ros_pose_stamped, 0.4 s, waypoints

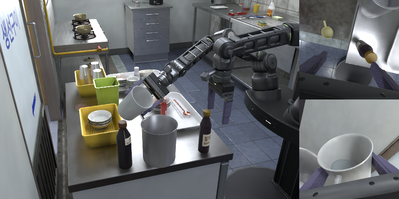R 847 66 240, 84 44 -31, 52 -52 68, 97. L 550 199 217, 0 0 -100, 0 -100 0, 110. Camera 1056 1050 777, -23 -86 -46, -96 27 -1
right_pose: {position: {x: 0.8475, y: 0.0658, z: 0.2397}, orientation: {x: 0.649, y: 0.483, z: 0.580, w: 0.093}}
right_gripper: {position: 0.0967}
left_pose: {position: {x: 0.5496, y: 0.1990, z: 0.2172}, orientation: {x: 1.000, y: 0.000, z: -0.001, w: 0.000}}
left_gripper: {position: 0.1100}

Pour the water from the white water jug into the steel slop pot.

right_pose: {position: {x: 0.8450, y: 0.0702, z: 0.2400}, orientation: {x: 0.634, y: 0.495, z: 0.583, w: 0.118}}
right_gripper: {position: 0.0878}
left_pose: {position: {x: 0.5493, y: 0.1985, z: 0.2176}, orientation: {x: 1.000, y: 0.000, z: 0.000, w: 0.000}}
